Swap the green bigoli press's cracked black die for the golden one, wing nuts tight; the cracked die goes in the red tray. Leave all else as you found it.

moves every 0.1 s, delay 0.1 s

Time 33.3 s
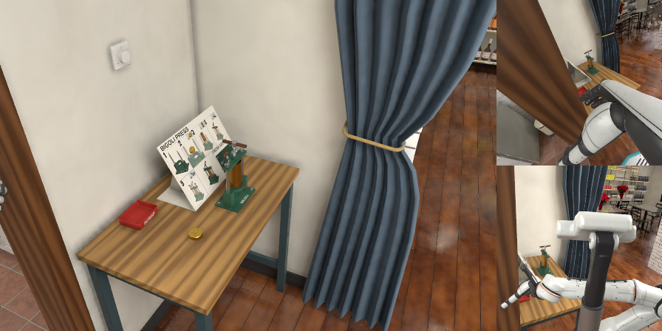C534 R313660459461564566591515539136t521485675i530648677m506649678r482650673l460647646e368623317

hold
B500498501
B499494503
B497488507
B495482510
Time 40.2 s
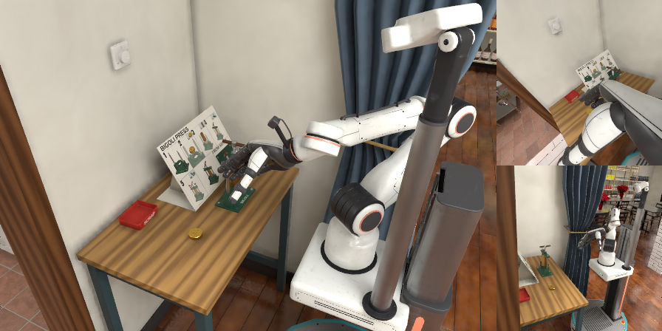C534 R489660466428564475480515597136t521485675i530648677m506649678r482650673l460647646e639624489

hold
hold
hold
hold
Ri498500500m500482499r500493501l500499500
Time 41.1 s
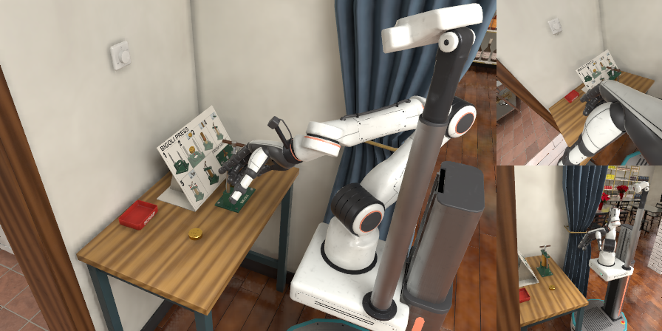C534 R489660465428565475480515597106t521484675i524648676m507575645r484580654l465598653e639624489

Rr501491463l502477442
Rm500499494r501500492l500501471
Rm500500498r500500497l501500495
Rm500500499l501500497
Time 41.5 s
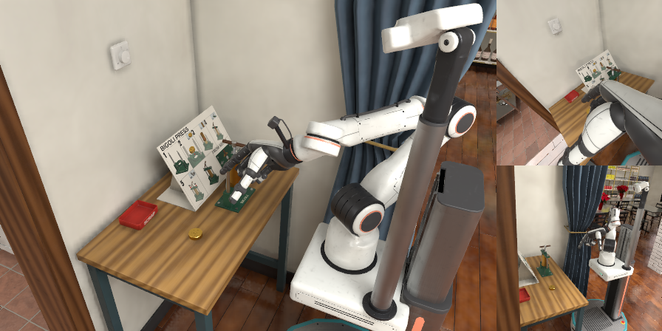C534 R489660465428565475480515597099t521484675i522648676m509562606r486556600l469555587e639623489

Rr500500497
Rr500500498
Rr500501498
hold
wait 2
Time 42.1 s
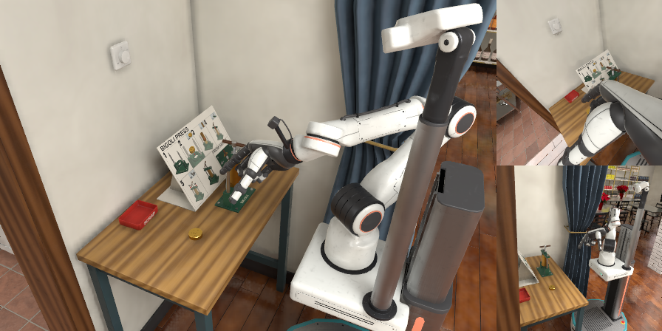C534 R489660465428565475480515597100t521484675i522648676m509562606r486557594l470555585e639624489

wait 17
R500501500500499499500
R500502500501499498500
R499502500502498498500
R499503499502497498500
R500504499502497497500
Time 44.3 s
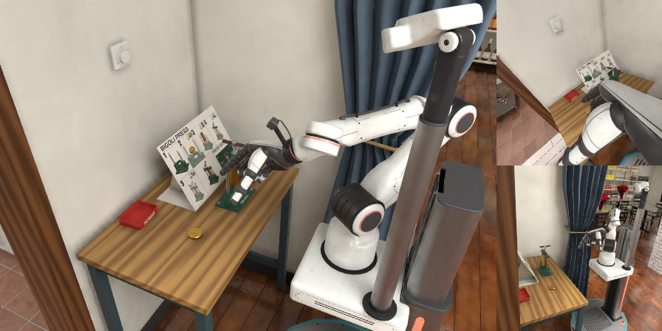C534 R489661465430567475478513597100t521484675i522648676m509562606r486557594l470555585e639623488

R500504499503496496500
R499505499504495495500
R499506498504495495500
R500506498504494495500
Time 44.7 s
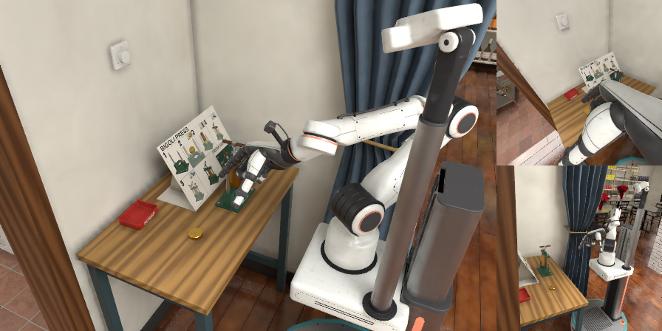C534 R489664464436573474472510596100t521484675i522648676m509562606r486557594l470555585e638621486

R500506499504493494500
R500506498504492494500
R499506498505492494500
R500507498505492493500
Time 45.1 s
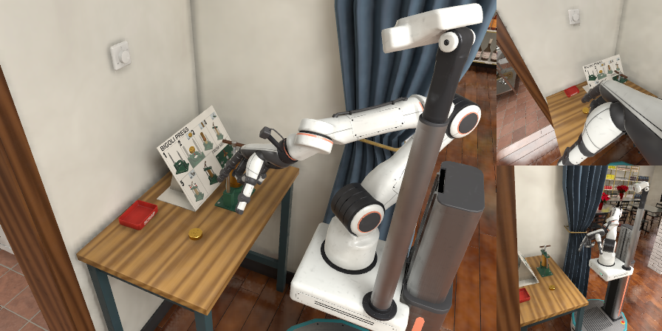C534 R490667463446579473463507593100t521484675i522648676m509562606r486557594l470555585e637619482

R500508499505491493500
R500509500504491492500
R501509502503492492500
R501509503503492492500
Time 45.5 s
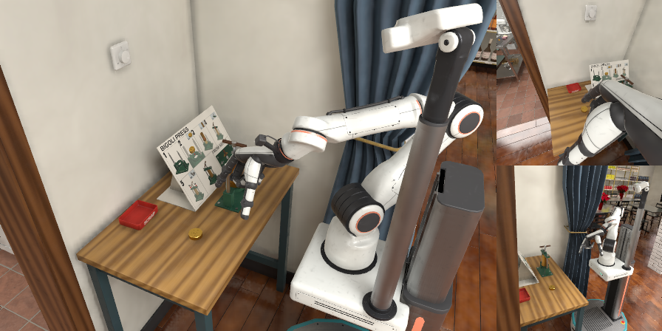C534 R490671462457586473453505588100t521484675i522648676m509562606r486557594l470555585e636617478

R502509503503491492500
R502509503503491491500
R501508504502491492500
R500507505501491492500
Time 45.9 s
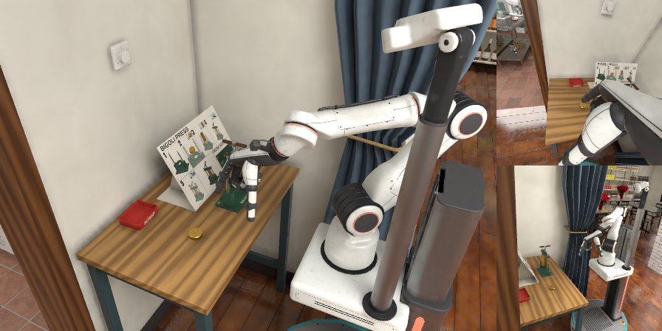C534 R492676463475593472441508581100t521484675i522648676m509562606r486557594l470555585e632613469

R501507505501490493500
R500506505501489494500
R499505506501489494500
R498504507501489495500
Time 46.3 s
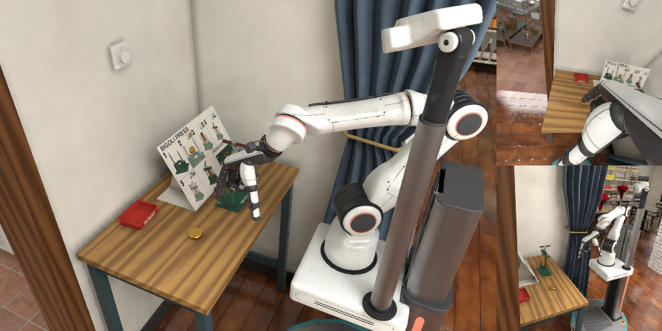C534 R493679465490595471430514570100t521484675i522648676m509562606r486557594l470555585e627609462

R497503507500489496500
R496502508500489497500
R495501510500488498500
R494500511500488499500
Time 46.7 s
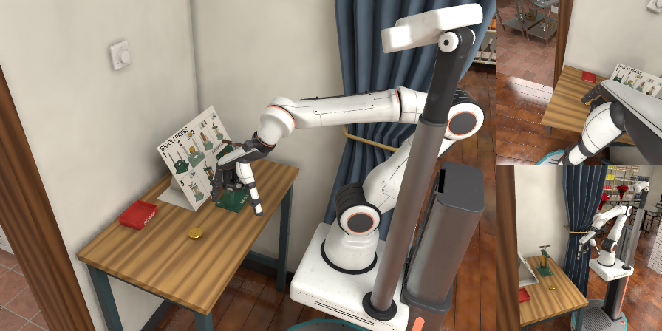C534 R492680468501596471420518558100t521484675i522648676m509562606r486557594l470555585e621605456

R493500512500489500500
R493500514500489502500
R493499515500489503500
R492498517501489503500
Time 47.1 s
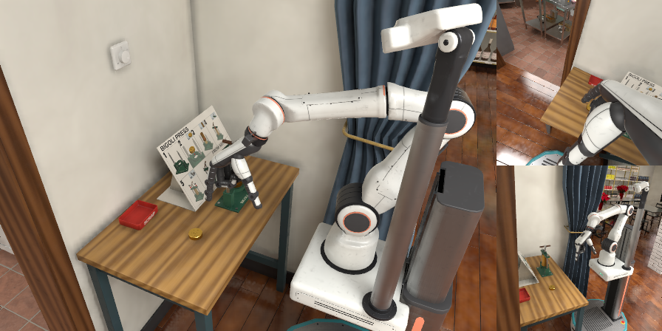C534 R489680473506596472411518542100t521484675i522648676m509562606r486557594l470555585e613602452

R491498518502490504500
R490497520502490505500
R491497522502491506500
R490497524503491506500
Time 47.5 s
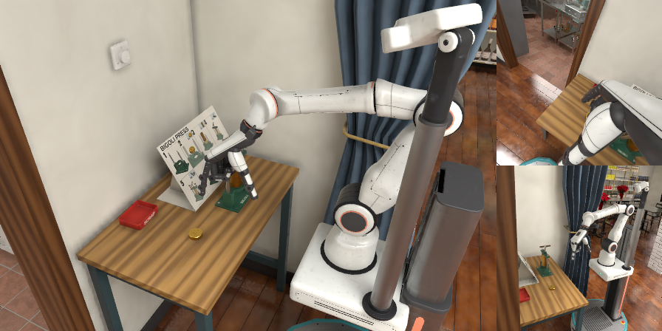C534 R485679482505597475405512527100t521484675i522648676m509562606r486557594l470555585e605600450

R491497525504492506500
R491497527505493507500
R491496528505493508500
R492496529505493508500
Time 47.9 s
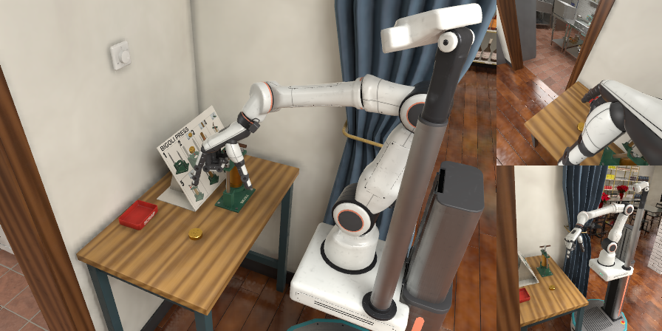C534 R481678491500598481401503517100t521484675i522648676m509562606r486557594l470555585e600598450

R493496530506494507500
R494496532507495507500
R495497531507496507500
R495496532507496507500
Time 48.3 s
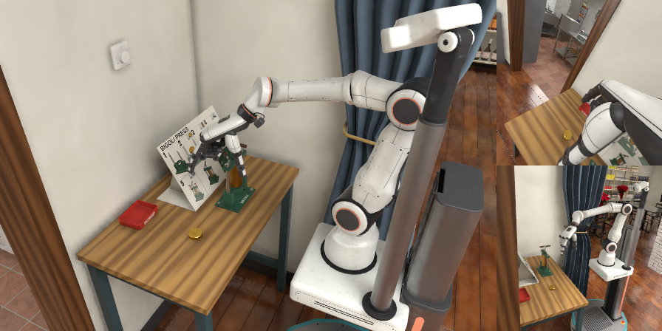C534 R477676505491599489401492507100t521484675i522648676m509562606r486557594l470555585e593596451

R496496531508497507500
R498496531508498506500
R499496531508498506500
R499496530508498506500
